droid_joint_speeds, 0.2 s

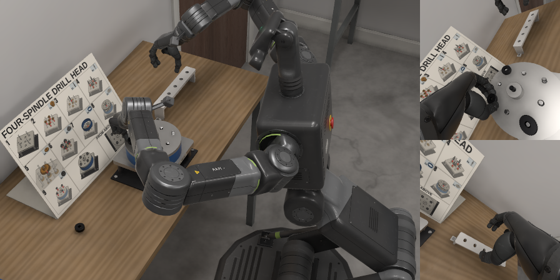R joints 125 52 -91 122 -103 94 -97, 471 -198 182, 0 1 -100, 97 -25 0, 59, tips 15 10 124, 24 84 125, 6 84 125, -10 40 66, -22 39 60. L joints 127 46 -107 112 96 -51 20, 493 99 127, 0 1 -100, -68 73 1, 16, tips 19 -30 124, 25 -61 125, 5 -61 125, -10 -43 56, -22 -42 51. Torso joints 181. Camera -45 1357 1391, 17 -71 -68, -97 -23 0

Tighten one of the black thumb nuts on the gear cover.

[0.00, 0.00, 0.00, 0.00, 0.00, 0.00, 0.00, 0.38, 0.000, 0.000, 0.000, 0.000, 0.000, 0.000, 0.000, 0.000, 0.000, 0.000, 0.000, 0.000, 0.000, 0.000, 0.000, -0.04, 0.02, 0.04, -0.02, 0.09, -0.01, -0.19, 0.99, 0.000, 0.000, 0.000, 0.000, 0.000, 0.000, 0.000, 0.000, 0.000, 0.000, 0.000, 0.000, 0.000, 0.000, 0.000, 0.000]
